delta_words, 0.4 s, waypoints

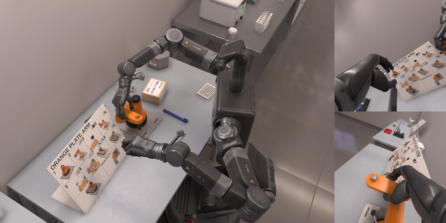R -112 1209 1113, 31 93 -20, -53 0 -85, 40, tips 15 18 124, 24 73 126, 6 73 125, -10 43 56, -22 41 51. L -70 1051 776, -49 85 21, 78 53 -33, 30, tips 15 -24 124, 24 -69 126, 6 -69 125, -10 -40 66, -22 -40 59. Base. Camera 1423, 5 73 69, 100 -7 0

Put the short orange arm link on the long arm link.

R right 1 down 3 near 2 tipnear 3 tipright 5 close 14t502529493i499484497m499486496r500500500l500500500 L right 1 tipaway 0 open 1t500500501i501500500m500500500r500500500l500500500 B500500500
